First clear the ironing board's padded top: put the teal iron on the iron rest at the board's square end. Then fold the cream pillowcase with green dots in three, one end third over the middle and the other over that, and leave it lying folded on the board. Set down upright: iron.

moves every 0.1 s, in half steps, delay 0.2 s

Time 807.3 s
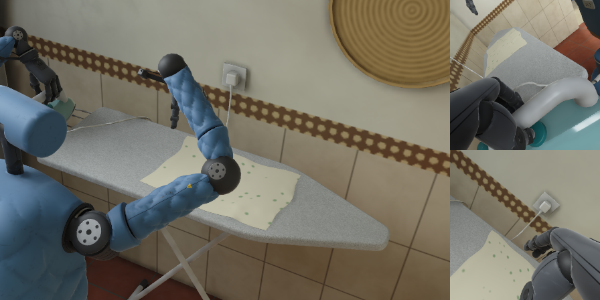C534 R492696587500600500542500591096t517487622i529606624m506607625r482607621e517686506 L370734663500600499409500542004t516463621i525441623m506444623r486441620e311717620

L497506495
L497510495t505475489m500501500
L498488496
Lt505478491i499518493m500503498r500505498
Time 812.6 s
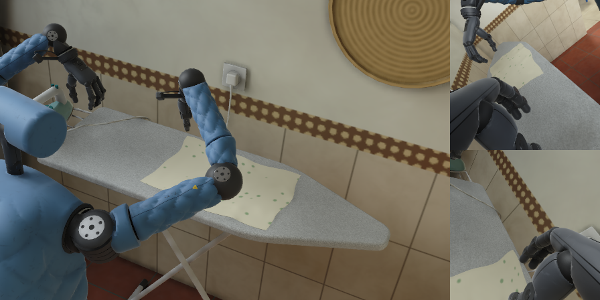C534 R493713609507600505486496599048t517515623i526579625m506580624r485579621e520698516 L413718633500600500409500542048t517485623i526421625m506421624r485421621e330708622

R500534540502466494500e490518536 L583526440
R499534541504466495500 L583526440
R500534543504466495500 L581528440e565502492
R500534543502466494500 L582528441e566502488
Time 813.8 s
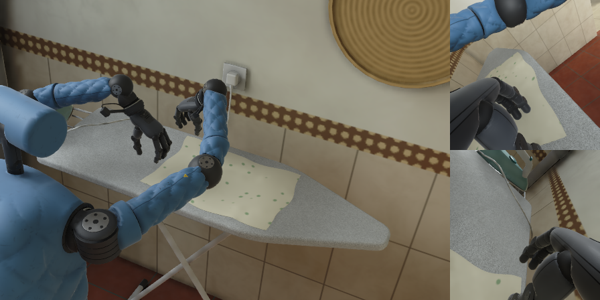C534 R495738637509598517422496562048t517514623i526579625m506579624r485579621e508711542 L468738594500600500409500542048t517485623i526421625m506421624r485421621e372710613

R497532500501498498500 L502532494e497494500
R497512497 L496516499
hold
R497498497
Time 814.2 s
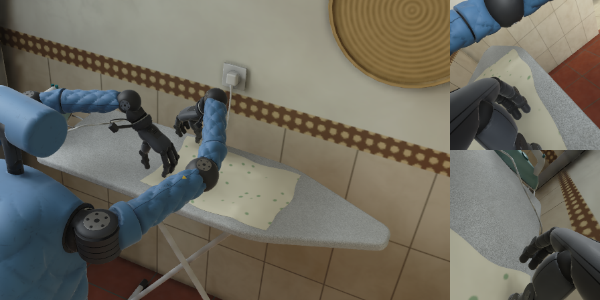C534 R495747640509598519418497557048t517514623i526579625m506579624r485579621e506716546 L472747591500600500409500542048t517485623i526421625m506421624r485421621e376710610

hold
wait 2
R495494496 L496498499
R494492495 L494498500
hold
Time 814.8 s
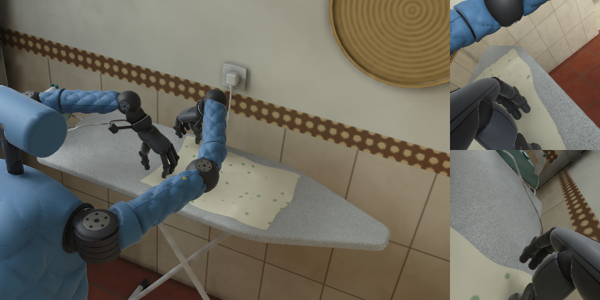C534 R495748640509598519418497557048t517514623i526579625m506579624r485579621e506717545 L472748591500600500409500542048t517485623i526421625m506421624r485421621e376710610

L496496499
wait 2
R498500499 L498500499
R504514498 L500510500
R508526499 L502518501
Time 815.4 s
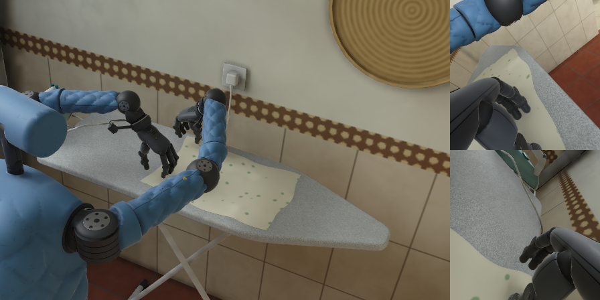C534 R495747639510598519418497557048t517514623i526579625m506579624r485579621e507717545 L472748591500600500409500542048t517485623i526421625m506421624r485421621e375710611

R508528499 L500516500
R503516497 L498508499
R498500496 L496500499
hold
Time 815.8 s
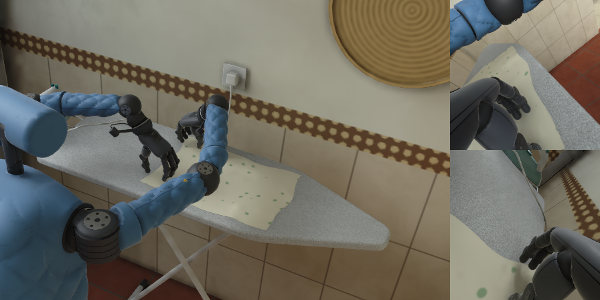C534 R497753640509598518418497557048t517514623i526579625m506579624r485579621e507719545 L473751592500600500409500542048t517485623i526421625m506421624r485421621e376713611

L496498499
R497500497 L498502499
R497502497 L498502499
R498502499 L497502497
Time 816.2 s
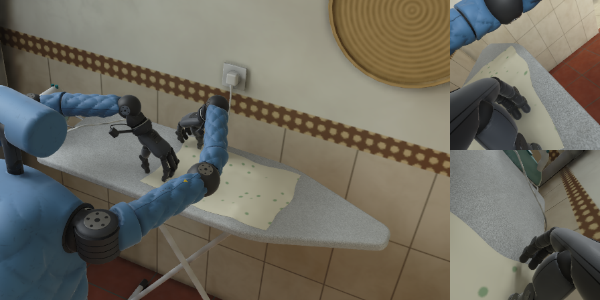C534 R497753639510598519418497557048t517514623i526579625m506579624r485579621e507720545 L472752592500600500409500542048t517485623i526421625m506421624r485421621e376713611

R498502499 L497502497
L497504500
hold
hold
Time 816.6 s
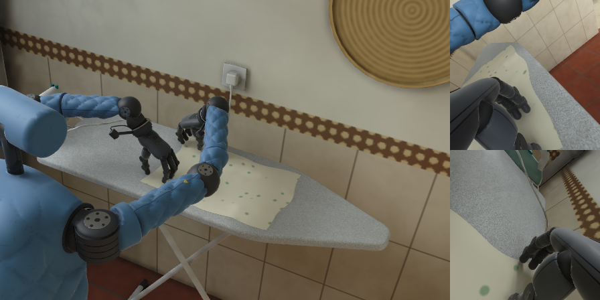C534 R497754640510598519418497557048t517514623i526579625m506579624r485579621e507720545 L472753592500600500409500542048t517485623i526421625m506421624r485421621e376713611

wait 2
R497500497 L497500497
L497502497
R497500497 L496504499
hold
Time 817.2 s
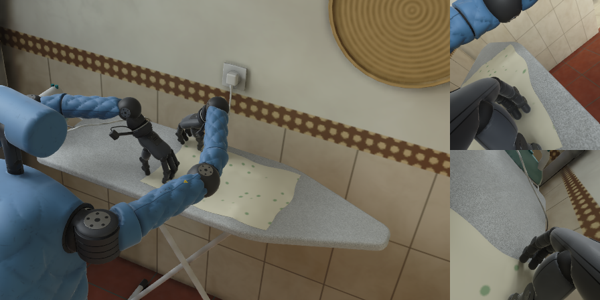C534 R497754640509598519418497557048t517514623i526579625m506579624r485579621e507720545 L472754592500600500409500542048t517485623i526421625m506421624r484421621e376714611

R497502497 L498500499
L498500499
Rt500501500
L496502499i500499500
hold
R497502500
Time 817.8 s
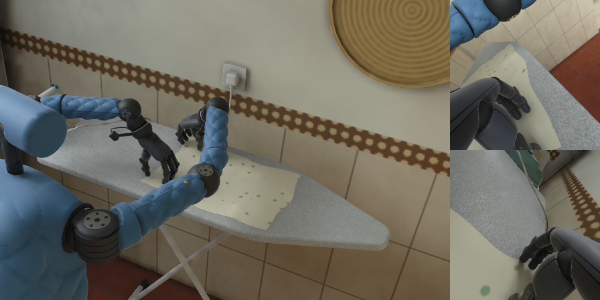C534 R497754639509598519418497558048t517514623i526579625m506579624r485579621e507721545 L473754592500600500409500542048t517486623i526422625m506421624r485421621e376715611

hold
hold
hold
R497502497 Li500499500
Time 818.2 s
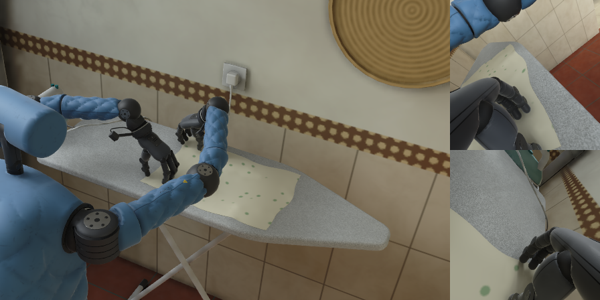C534 R497754640509598519418497557048t517514623i526579625m506579624r485579621e507721545 L472754592501600500409501542048t517486623i526421625m506421624r485421621e375715611

Rt500504500i500497499m500497500r500496500 Lt500497500i500503500m500503500r500503500
Rt500505500i500495500m500495500r500495500 Lt500495500i500505500m500505500r500505500
Rm500495500r500495500 Lr500505500
Rt500505500i500496500m500495500r500495500 L497504500t500496500i500505500m500505500r500505500
Rt500504500i500495500m500495500r500495500 Lt500496500m500505500r500505500
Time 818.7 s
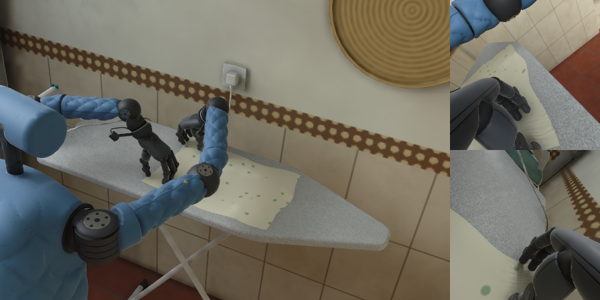C534 R497754639510598519418497558044t516516624i526576625m506575624r485575621e507721545 L473754591501600500409501542043t517482623i526422625m506424624r485424621e375715611

R498502499t500504500i500495500m500495500r500495500 Li500505500m500505500r500505500
Rt500505500i500495500m500495500r500494500 Lt500496500i499505500m500505500r500505500
Rt500505500i499494500m500495500r500494500 L494502500t500496500i500501500m500505500r500505500
Rt500505500m500495500r500494500 Lt500496500m500505500r500505500
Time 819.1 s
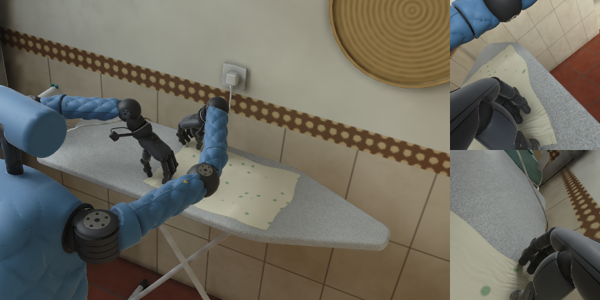C534 R497754640509598519418497557035t516520624i526573625m506569624r485569621e507721545 L473754591501600499409501542035t517479623i526423625m506430624r485430621e376715611

R500504497t500505500i499494500m500495500r501494500 Lt500496500m500505500r500505500
Rt500505500i499493499m500495500r501494500 Lt500496500m500505500r500505500
Rt500505500i499492499m500495500r501494500 Lt500496500i500501500m500505500r500505500
Rt500505500i499493499m500495500r501494500 Lt500496500m500505500r500505500
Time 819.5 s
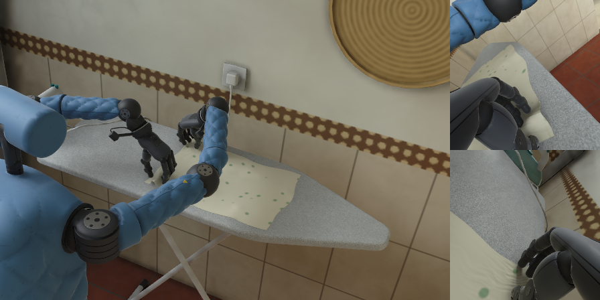C534 R497754640509598519418496557024t516526624i526569625m506563625r486561621e507721545 L473754592501600499409501542028t517474624i526422625m506437625r486437621e375715611

Rt500505500i499494500m500495500r501494500 Lt500496500m500506500r500505500
Rt500505500i499494500m500495500r501494500 Lt500496500m500506500r500505500
Rt500505500i499493500m500495500r501494499 L496504499t500496500m500501499r500506500
Rt500505500i499492499m500495500r500495499 Lt500495500r500506500
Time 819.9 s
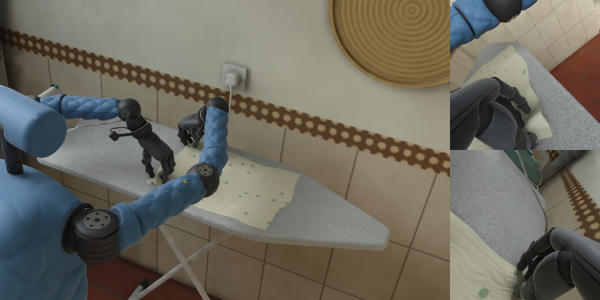C534 R497754640509598519418496557012t516532624i525564625m506557625r487554622e507721545 L473754591501600500409501542021t517470624i526423625m506441625r487443621e376715611

Rt500505500i499491499m500495500 Lt500495500r501506500
Rt500506500i499491499m500495500 Lt500494500r500505500
Rt500506500i499490499m500496500 Lt500493499
Rt501507500i499489498 L498502499t500493499
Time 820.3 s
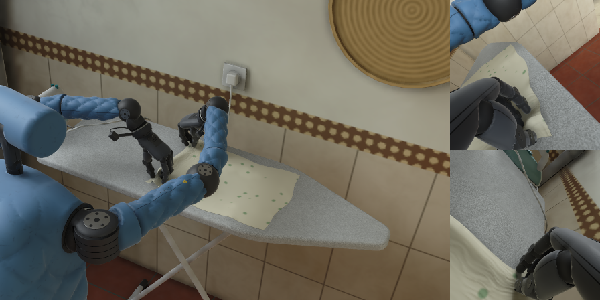C534 R496754640509598519418496557001t516537624i525559626m506550625r487548621e507721545 L472754592501600500409501542018t517466624i526422625m506441624r487449622e376715611

Rt500507499 Lt500493499r500502499
Rt503522491i499485494m500493496
Rt506538479i498477489m500487492 Lt500496500
Rt509548468i498472484m500484490 Lt500496500
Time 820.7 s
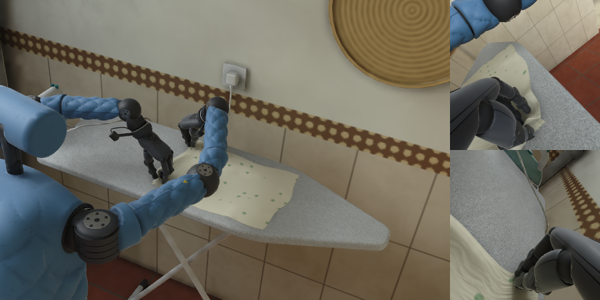C534 R497754640509598519418497557000t516541625i524550625m506549626r487548621e507721545 L473754591501600500409501542010t517459623i526423625m506441624r487451622e376715611

Lt500496500
R498502499 Lt502482492i499512498m500506498r499487500
Rt511544470m500482489 Lt506466480i498523494m500511495
Rm500482489 Lt508458470i498529491m500516493r499491500
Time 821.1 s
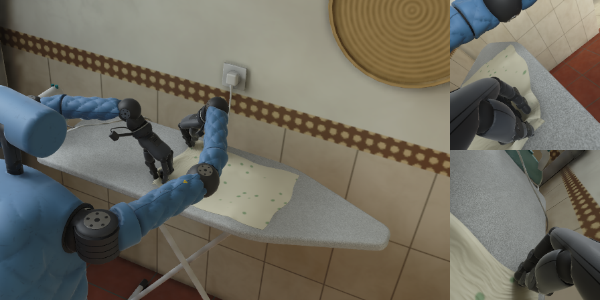C534 R497754640509598519418497557000t514546623i524547624m506551626r487548621e507721545 L473754592501600500409501542007t517456624i526423625m506441624r487451621e376715611

Lt507462472i498523492
hold
L497502497t508462473
hold
L498504499
hold
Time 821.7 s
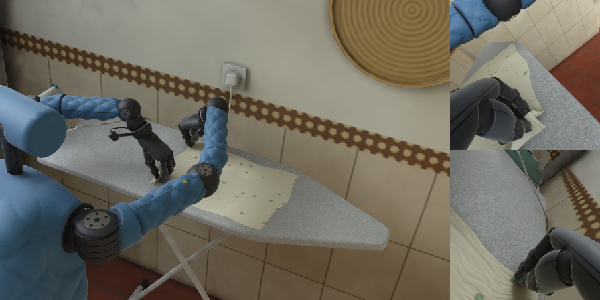C534 R497754640509598519418497557000t513547622i523547624m506551626r487548621e507721545 L472754592501600500409500542000t517450621i525433624m506439625r486440621e376715611

hold
hold
hold
hold
hold
L497502497
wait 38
R500490497t511542471m500482489
R501482496t509531481i499485492m500490493r499506502
R501480496t504499498i501508500m500511499r498520503
R501486496t501470502i503531502m500528500r497530501
R501488496t501464502i503529501m500529500r497529499
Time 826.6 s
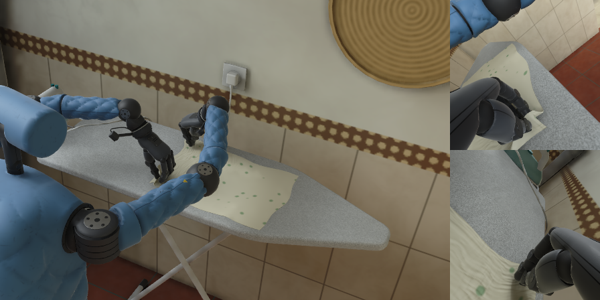C534 R497753640510598518418497557000t513547622i524548624m506552626r487549621e507720545 L472754592501600500409500542000t517450621i525433623m506439625r486440621e375715611

R502488494498500499500t502469502i502525500m500519499r498517498
R505488494m500508499
R502488494t501495499
R502490494
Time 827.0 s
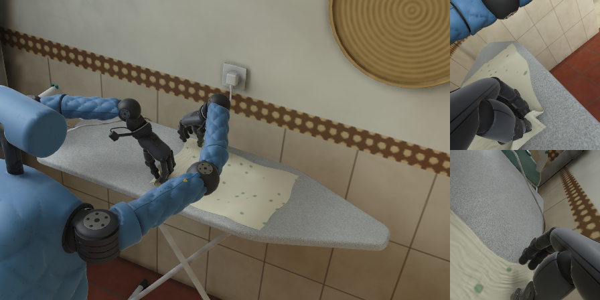C534 R498751639510598518418498558048t516515624i526579626m506581625r484582622e507719545 L472754592501600500409500542000t517450621i525433623m506439625r486440621e375715611

R502492494
R501494496
hold
hold
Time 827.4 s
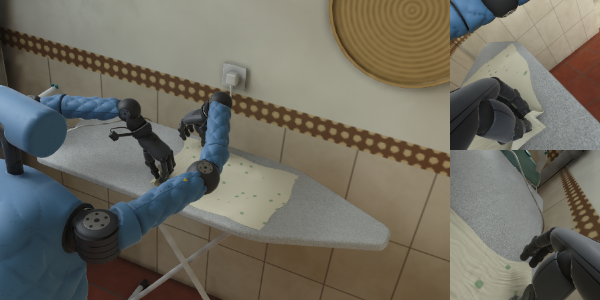C534 R499749638510598518418498557057t517511623i527583625m506584625r484584621e507718545 L472754592501600500409500542000t517450621i525433623m506439625r486440621e375715611

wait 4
R497500497
hold
hold
hold
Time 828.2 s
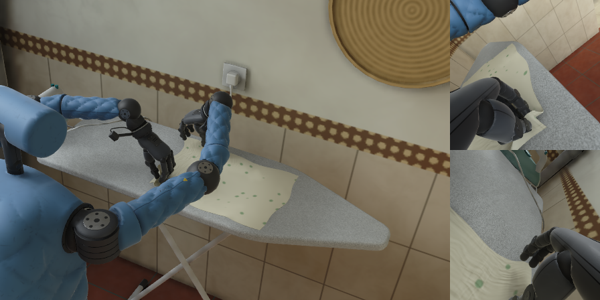C534 R500749638510598518418498557057t517510623i527583625m506584625r484584621e507718545 L472754592501600500409500542000t517450621i525433623m506439625r486440621e375715611

R496502499501500498500t500499500
R493512502
R493520502
R494520500
hold
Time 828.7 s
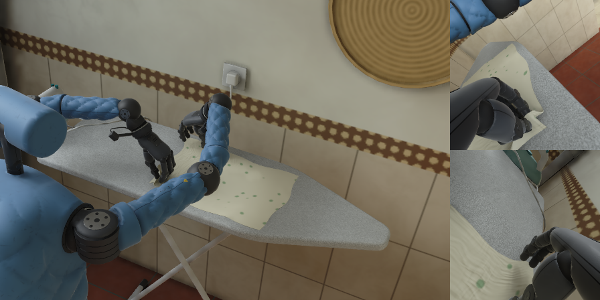C534 R499751639511598518418498557057t517510623i527583625m506584625r484584621e507719545 L472754592501600500409500542000t517450621i525433623m506439625r486440621e375715611

R497500497502500501500
hold
hold
R497500497
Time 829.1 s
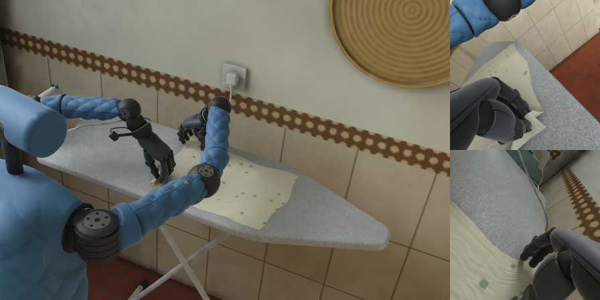C534 R499754639510598519418497557057t517510623i527583625m506584625r484584621e508721544 L472754592501600500409500542000t517450621i525433623m506439625r486440621e375715611

R498502499
hold
R497500497
hold
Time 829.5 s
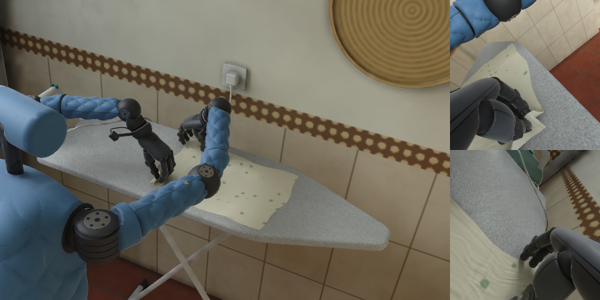C534 R499754639510598519418497557058t517510623i527584625m506584625r484584621e508721544 L472754592501600500409500542000t517450621i525433623m506439625r486440621e375715611

hold
R498502499i500501499
hold
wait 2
R498502499i500500501
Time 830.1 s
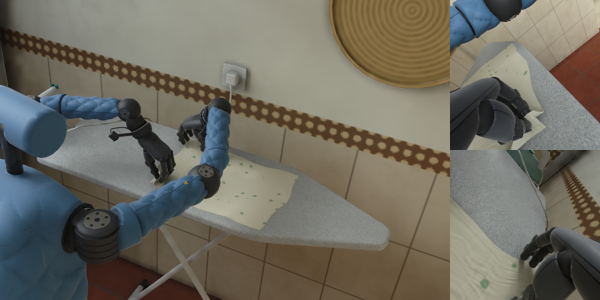C534 R499754639510598519418497557058t516509623i527584624m506584625r484584621e508721544 L472754592501600500409500542000t517450621i525433623m506439625r486440621e375715611

hold
Rt501500501
hold
hold
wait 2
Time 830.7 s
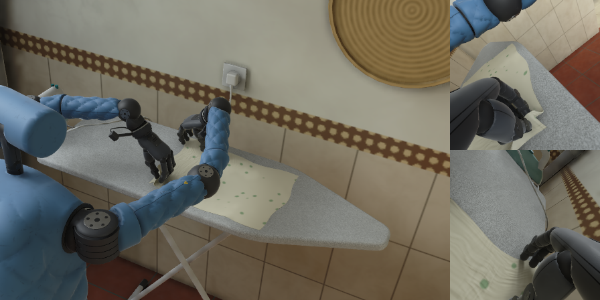C534 R499754639510598519418497557058t517509624i527584625m506584625r484584621e507721545 L472754592501600500409500542000t517450621i525433623m506439625r486440621e375715611

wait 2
Rt500503500i500496500m500495500r500495500
hold
Rm500494500r500495500
Ri500496500m500494500r500495500
Ri500495500m500494500r500495500
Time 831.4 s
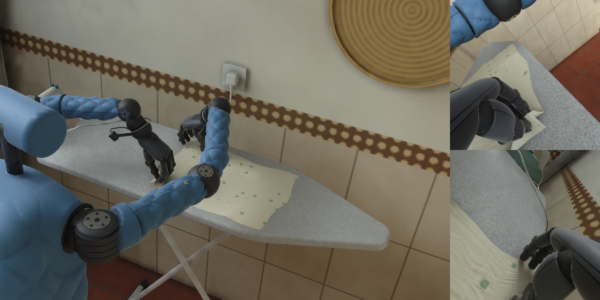C534 R499754639510598519418497557055t517510624i527582625m506579625r485580621e507721545 L472754592501600500409500542000t517450621i525433623m506439625r486440621e375715611

Rt500504500m500494500r500495500
Ri500495500m500494500r500495500
Rt500504500i500495500m500494500r500495500
Rt501505500i500495500m500494500r500495500
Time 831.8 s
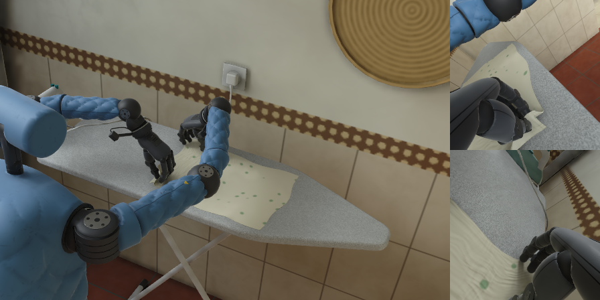C534 R499754639510598519418497557049t516511624i527580625m506572625r485573621e507721545 L472754592501600500409500542000t517450621i525433623m506439625r486440621e375715611

Ri499494499m500494499r500494500 L497504497
Rt501506499m500494499r501494500
Rt500507500i499494500m500494500r501494500
Rm500495500r501494500
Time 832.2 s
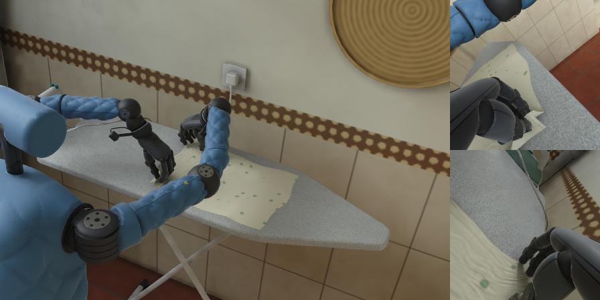C534 R499754639510598519418497557040t516514624i526575625m506564625r486567621e507721545 L472754592501600500409501542000t517450621i525433623m506439625r486440621e375715611

Rt501507500i500495500m500495500r501494500
Rt501507500i499494500m500494500r501494500
Rt500507500m500495500r501494500
Rt500507500i499493500m500495500r501494500
